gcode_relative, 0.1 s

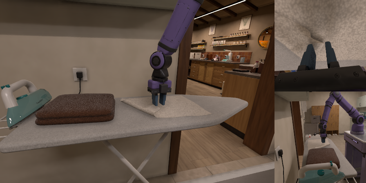R 754 83 922, -1 0 -100, 9 -100 0, 26. Camera 200 315 1144, 94 -22 -28, -22 -97 1

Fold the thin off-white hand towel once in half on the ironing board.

G91 G1 X0.5 Y0.6 Z-4.8
